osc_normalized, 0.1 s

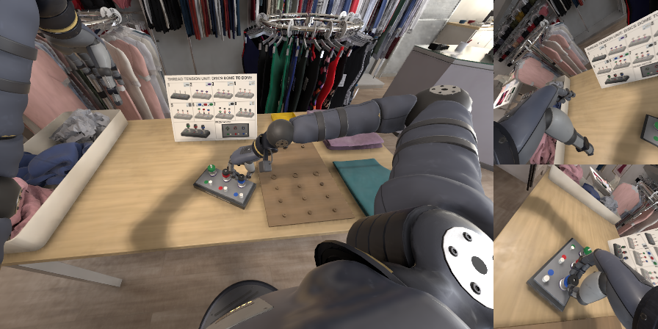R 444 -191 89, 0 1 -100, 69 73 0, 18, tips 15 31 124, 24 63 125, 6 64 124, -10 43 56, -22 42 51. L 609 47 378, 0 0 -100, -100 0 0, 96, tips 15 12 123, 21 -106 124, 4 -106 125, -13 -107 122, -28 -104 102. Base. Camera 120 -38 545, 59 -32 -74, -47 -88 0

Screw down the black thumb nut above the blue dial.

[0.007, 0.003, 0.000, 0.004, -0.002, -0.240, 0.94, 0.000, 0.000, 0.000, 0.000, 0.000, 0.000, 0.000, 0.000, 0.000, 0.000, 0.000, 0.000, 0.000, 0.000, 0.000, 0.000, 0.000, 0.000, 0.000, 0.000, 0.000, -1.00, 0.000, 0.000, 0.000, 0.000, 0.000, 0.000, 0.000, 0.000, 0.000, 0.000, 0.000, 0.000, 0.000, 0.000, 0.000, 0.000, 0.000, 0.000]
